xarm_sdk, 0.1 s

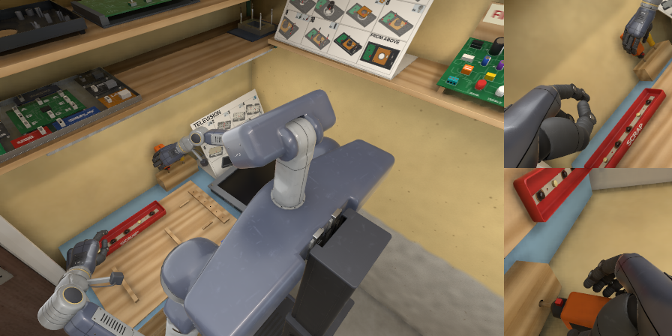R 722 -60 971, 68 -4 -74, 5 100 -1, 57, tips 15 12 125, 21 83 125, 4 86 125, -13 86 122, -27 87 109. L 436 333 1063, 38 -21 -90, -79 44 -43, 0, tips 32 -78 95, 29 -109 121, 6 -40 64, -10 -38 59, -22 -38 54. Base. Camera -154 294 1828, 49 -49 -72, -72 -70 -1
right.set_servo_cartesian([721.9, -60.0, 971.1, -179.4, 42.6, 177.5])
right.set_gripper_position(508)
right.move_thumb(15.3, 12.2, 124.6)
right.move_index(20.7, 82.7, 125.2)
right.move_middle(3.9, 86.3, 125.5)
right.move_ring(-12.7, 85.7, 121.5)
right.move_little(-27.1, 87.0, 109.1)
left.set_servo_cartesian([435.6, 332.7, 1062.7, -154.4, -0.2, -119.0])
left.set_gripper_position(0)
left.move_thumb(32.4, -77.9, 94.7)
left.move_index(29.1, -109.5, 121.0)
left.move_middle(5.6, -40.2, 64.2)
left.move_ring(-9.7, -38.0, 58.8)
left.move_little(-22.2, -37.6, 54.5)
base.move(0.0, 0.0, 0.0)

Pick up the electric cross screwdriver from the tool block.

right.set_servo_cartesian([730.1, -59.9, 962.3, -179.4, 42.7, 176.6])
right.set_gripper_position(491)
right.move_thumb(15.0, 11.9, 124.5)
right.move_index(20.7, 82.6, 125.2)
right.move_middle(3.9, 85.4, 125.5)
right.move_ring(-12.8, 85.0, 121.5)
right.move_little(-27.1, 86.6, 109.0)
left.set_servo_cartesian([435.4, 332.8, 1062.8, -154.4, -0.2, -119.0])
left.move_thumb(32.6, -77.9, 95.2)
left.move_middle(5.7, -40.2, 64.1)
left.move_ring(-9.6, -37.4, 59.3)
left.move_little(-22.1, -37.6, 54.4)
base.move(0.0, 0.1, 0.0)
